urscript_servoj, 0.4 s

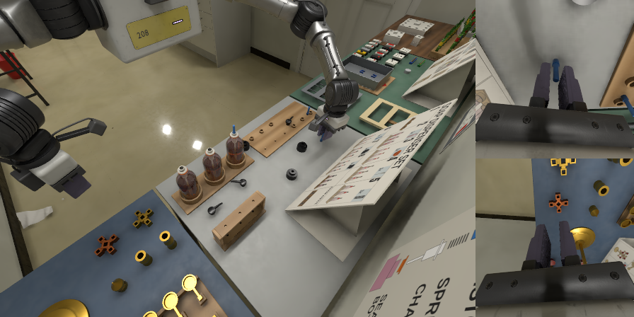R joints 85 84 -90 124 87 -86 -65, 378 -419 235, 0 0 -100, 97 26 0, 16. L joints 65 39 -86 76 74 -74 113, 585 278 37, 0 0 -100, -97 26 0, 15. Torso joints 380. Base. Camera 789 -329 608, -47 41 -78, 69 73 -3
servoj([1.4776, 1.4677, -1.5648, 2.1640, 1.5142, -1.5057, -1.1353]) # right
rq_move(211) # right
servoj([1.1316, 0.6814, -1.4946, 1.3190, 1.2863, -1.2928, 1.9749]) # left
rq_move(213) # left
set_torso([0.380])
set_base([0.000, 0.000, 0.0000])

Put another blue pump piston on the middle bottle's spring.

rq_move(232) # left
set_base([0.000, 0.000, -0.0001])
